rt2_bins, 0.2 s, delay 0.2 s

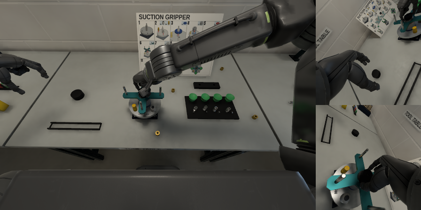R 417 61 130, 0 -1 -100, 67 74 -1, 23, tips 12 15 104, 13 65 105, 6 37 54, -8 34 49, -18 33 44. L 380 400 222, 0 0 -100, -91 42 0, 64, tips 12 -1 105, 20 -78 105, 5 -78 105, -9 -34 56, -18 -33 50. Base. Head 0 57. Camera 122 3 494, 54 0 -84, 0 -100 0

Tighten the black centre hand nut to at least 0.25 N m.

0 128 127 128 127 129 202 169 128 127 128 128 128 128 128 128 128 128 128 128 128 128 128 128 128 128 128 128 128 51 128 128 128 128 128 128 128 128 128 128 128 128 128 128 128 128 128 128 128 128
